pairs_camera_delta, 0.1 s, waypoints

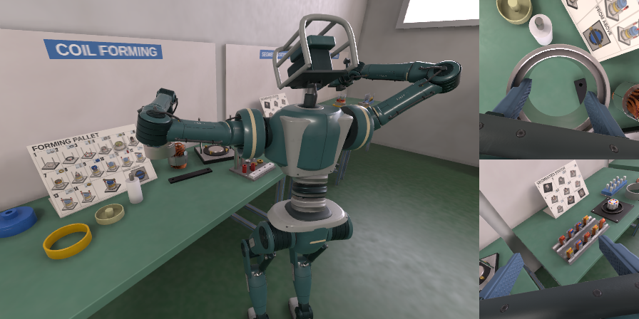R 472 -381 1167, -21 4 98, 97 -9 22, 110. L -343 -61 940, -27 88 39, -8 -43 90, 77. Base. Camera 599, 2 -90 -43

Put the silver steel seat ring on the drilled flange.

R: position x=+2 y=+1 z=+1 rotation rx=-0.2 ry=+0.1 rz=-0.8 | L: position x=+43 y=-40 z=+71 rotation rx=+0.6 ry=+5.8 rz=+2.7 grip=+33 | base forward=+0 left=+0 turn_left=+0.0
